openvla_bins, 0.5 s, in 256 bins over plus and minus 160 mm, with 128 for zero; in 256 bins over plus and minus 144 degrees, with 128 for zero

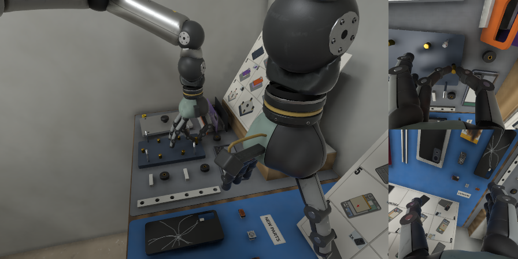R 112 107 331, 5 85 53, -57 -41 71, 126, tips 0 -75 145, 23 74 147, 0 74 147, -23 74 147. L 5 24 761, 5 85 53, 98 -14 13, 5, tips 0 13 144, 23 -81 144, 0 -10 146, -23 -81 144. Base. Camera 464, -5 -85 -53

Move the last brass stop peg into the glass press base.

128 128 128 128 128 128 255 128 128 128 128 128 128 128 128 128 128 128 128 128 131 131 128 128 128 0 128 128 128 128 128 128 128 128 128 128 128 128 128 128 128
